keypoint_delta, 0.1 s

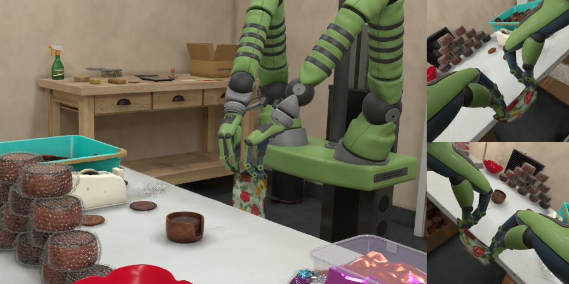R 74 395 1681, 14 99 -1, -55 7 -84, 0, tips 14 30 146, 23 42 145, 6 43 144. L 138 395 1604, 2 99 13, 92 -7 39, 0, tips 14 -30 146, 23 -42 144, 6 -42 144. Camera 502, 1 19 98, 100 -3 0

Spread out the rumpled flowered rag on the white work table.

R500521500500500501500500501t502517499i497490495m500496498 L501521499498500503498499503t501484499i497509495m500505497
